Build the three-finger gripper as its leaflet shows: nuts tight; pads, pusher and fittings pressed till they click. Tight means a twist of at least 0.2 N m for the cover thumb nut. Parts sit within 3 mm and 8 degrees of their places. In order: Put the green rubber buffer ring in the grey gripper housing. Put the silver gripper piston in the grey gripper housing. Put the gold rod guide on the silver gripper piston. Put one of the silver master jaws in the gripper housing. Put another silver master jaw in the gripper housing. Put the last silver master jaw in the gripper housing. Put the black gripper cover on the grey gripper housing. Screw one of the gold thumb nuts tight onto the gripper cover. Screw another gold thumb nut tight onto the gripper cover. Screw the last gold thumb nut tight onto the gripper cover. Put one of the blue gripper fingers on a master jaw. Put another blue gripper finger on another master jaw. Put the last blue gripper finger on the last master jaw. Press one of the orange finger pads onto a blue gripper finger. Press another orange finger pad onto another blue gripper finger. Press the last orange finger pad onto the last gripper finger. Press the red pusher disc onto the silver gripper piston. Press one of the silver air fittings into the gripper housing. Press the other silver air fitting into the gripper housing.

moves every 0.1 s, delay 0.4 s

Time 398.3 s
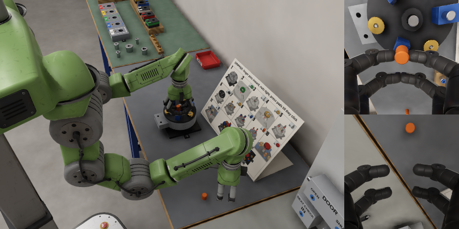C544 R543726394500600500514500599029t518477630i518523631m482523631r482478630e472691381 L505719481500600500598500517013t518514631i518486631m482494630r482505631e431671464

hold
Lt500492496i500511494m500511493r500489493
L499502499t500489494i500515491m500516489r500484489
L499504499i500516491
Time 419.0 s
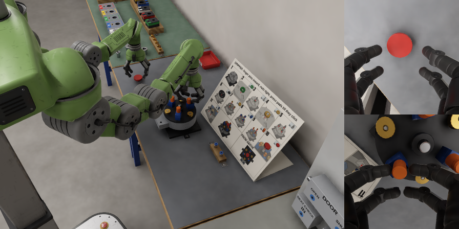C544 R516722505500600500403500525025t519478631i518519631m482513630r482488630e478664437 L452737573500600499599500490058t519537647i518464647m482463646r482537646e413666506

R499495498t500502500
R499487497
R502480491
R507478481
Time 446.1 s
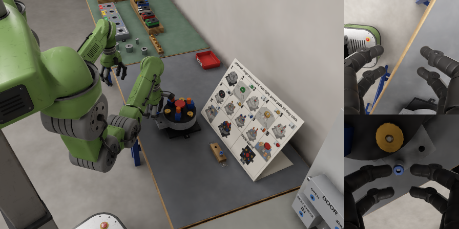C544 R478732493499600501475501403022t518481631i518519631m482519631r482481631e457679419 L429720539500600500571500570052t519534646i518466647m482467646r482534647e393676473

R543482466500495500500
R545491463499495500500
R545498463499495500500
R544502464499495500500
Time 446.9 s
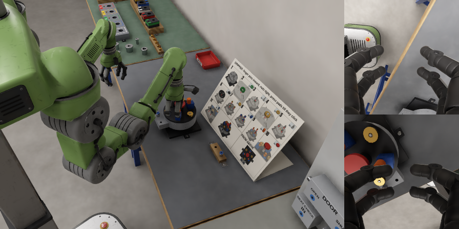C544 R502713475499600501484500401022t518481631i518519631m482519631r482481631e465671411 L429720539500600500571500570052t519534646i518466647m482467646r482534647e392676474

R544508465500495500500
R540519468500495500500
R533530474500496499500
R523538481
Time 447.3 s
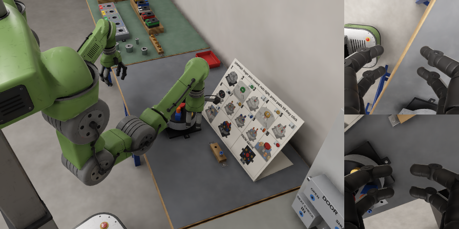C544 R521715462499600500491500400022t518481631i518519631m482519631r482481631e471671406 L429720539500600500571500570052t519534646i518466647m482467646r482534647e393676474

R513540488500498499500
R505535494
R501526497
R500515499
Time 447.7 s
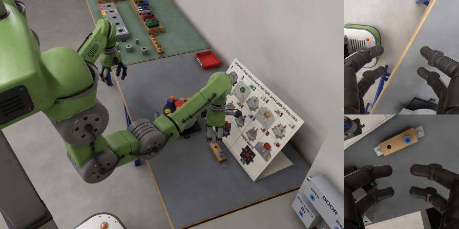C544 R538722450498600500497500400022t518481631i518519631m482519631r482481631e478672403 L430720539500600500571500570052t519534646i518466647m482467646r482534647e392676473

R499506499
hold
hold
hold
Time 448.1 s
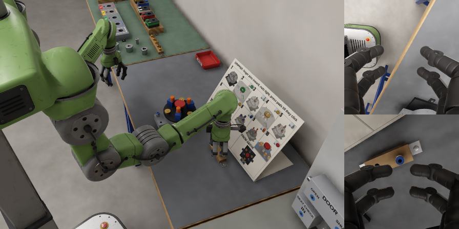C544 R542737446499600500499500400022t518481631i518519631m482519631r482481631e480677401 L430720539500600500571500570052t519534646i518466647m482467646r482534647e392676473

R499500500
Rt500499500i500501500m500501500r500499500
R499504500
R500509501
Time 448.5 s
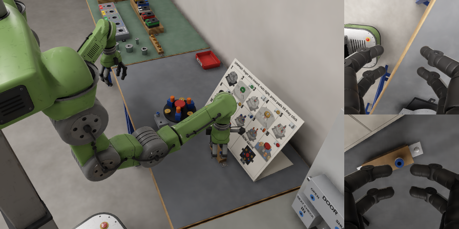C544 R542738446499600500499500400022t518481631i518519631m482519631r482481631e479678401 L430720539500600500571500570052t519534646i518466647m482467646r482534647e392676473

R500513501
R500514499
R499512498
R498509499
R499504499
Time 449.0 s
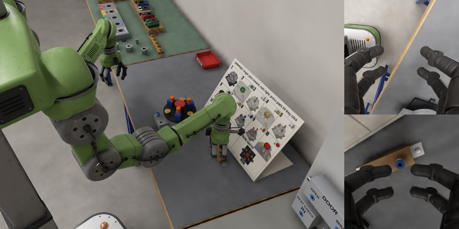C544 R542740447499600500499500400023t518480631i518520631m482520631r482480631e479679401 L430720539500600500571500570052t519534646i518466647m482467646r482534647e392676473

R499501499
hold
hold
hold
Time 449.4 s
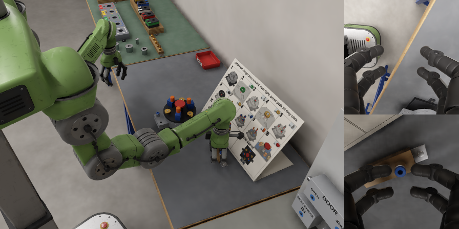C544 R542745447499600500499500400024t518480631i518520631m482520631r482480631e479680401 L430720539500600500571500570052t519534646i518466647m482467646r482534647e392676473

hold
R499499500
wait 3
Rt500506500i500495500m500495500r500505500
hold
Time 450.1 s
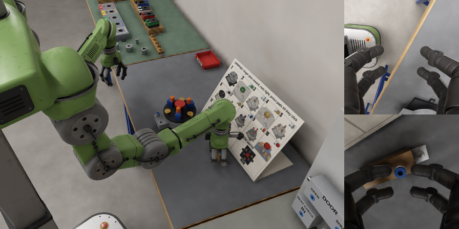C544 R542746447499600500499500400024t518480631i518520631m482520631r482480631e479680401 L430720539500600500571500570052t519534646i518466647m482467646r482534647e392676473

Ri500495500m500495500r500505500
Rt500503500i500495500m500495500r500505500
Rt500502500i500495500m500495500r500505500
Rt500498500i500499500m500495500r500505500
R499500499m500495500r500505500
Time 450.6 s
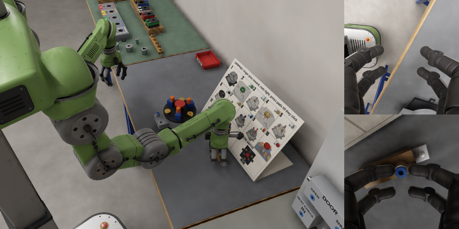C544 R542746447499600500499500400015t518485631i518516631m482516631r482484631e479680401 L430720539500600500571500570052t519534646i518466647m482467646r482534647e392676473

Ri500501499m500495500r500505500
Rm500495500r500505500
Rt500502499i500498499m500499499r500501499
Rt500504499i500494498m500497498r500503498
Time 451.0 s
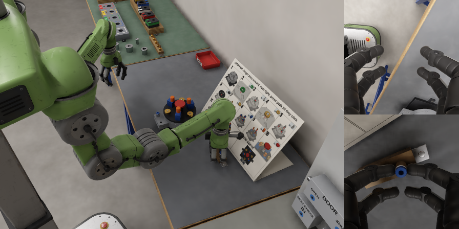C544 R542746447499600500499500400013t518485631i518514631m482511631r482489631e479680401 L430720539500600500571500570052t519534646i518466647m482467646r482534647e392676473

Rt500504500i500497500m500497500r500503500
R499496499t500502500i500499500m500498500r500502500
R499491499t500503498i500496498m500496498r500504498
R499488499t500505497i500492496m500493495r500507495
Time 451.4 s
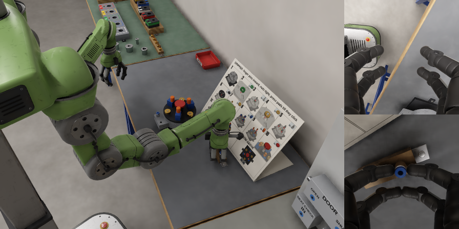C544 R542746447499600500499500400013t518485630i518514631m482507631r482493631e479680401 L430720539500600500571500570052t519534646i518466647m482467646r482534647e392676473

R500487498t500505496i500491494m500492494r500508494
R500484499500499500500t500506497i500491495m500491495r500509495
R499481499500498500500
R495474502500496500500
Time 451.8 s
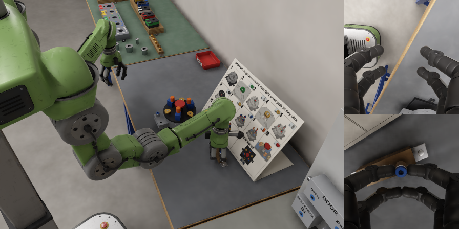C544 R542744447499600500499500400011t518486631i518513631m482506631r482494631e479680401 L430720539500600500571500570052t519534646i518466647m482467646r482534647e392676473

R489465504500494500500
R480461511500491500500
R468464518499487500500
R458473524499483501500
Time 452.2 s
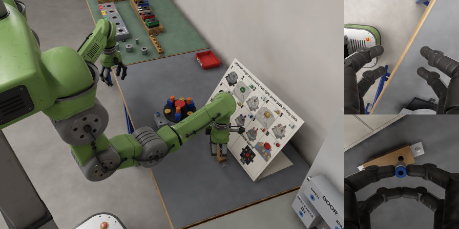C544 R542737447500600500501500400010t518487630i518513630m482506630r482494630e479678401 L430720539500600500571500570052t519534646i518466647m482467646r482534647e392676473

R452485527499481501500
R451495527500480501500
R453499526500480501500
R454499526500480501500
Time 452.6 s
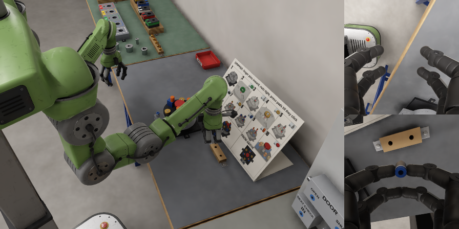C544 R532723452501600500516500401010t518487630i518513630m482506630r482494630e475674402 L430720539500600500571500570052t519534646i518466647m482467646r482534647e392676473

R453498527500480501500
R452499527500481501500
R452501527500481500500
R456505524501482500500
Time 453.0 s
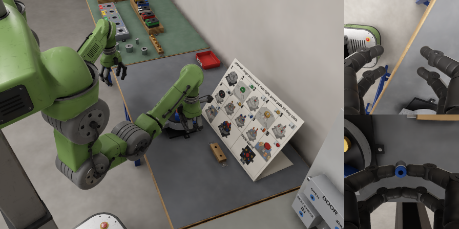C544 R512720463500600500543500410010t518487630i518513630m482506630r482494630e466673403 L429720539500600500571500570052t519534646i518466647m482467646r482534647e393676474

R463511520501484501500
R474515514501489501500
R485516506500493501500
R493512501
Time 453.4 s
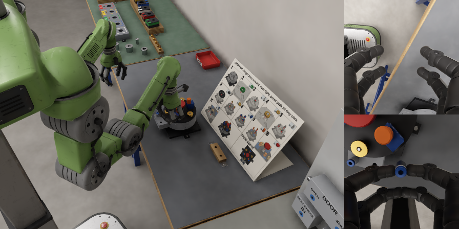C544 R495720473500600499564499423010t518487630i518512630m482506630r482494630e460673406 L430720539500600500571500570052t519534646i518466647m482467646r482534647e393676474

R497505499501499500500
hold
R500499498501500500500
hold
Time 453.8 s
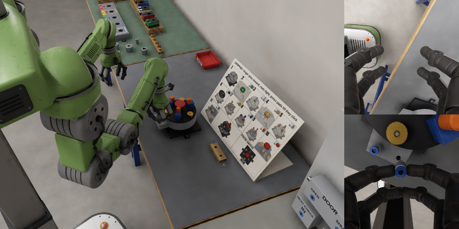C544 R483727480500600499577499436010t518487630i518512630m482506630r482494630e456675408 L429720539500600500571500570052t519534646i518466647m482467646r482534647e393676474

hold
hold
R500504499
R499509499
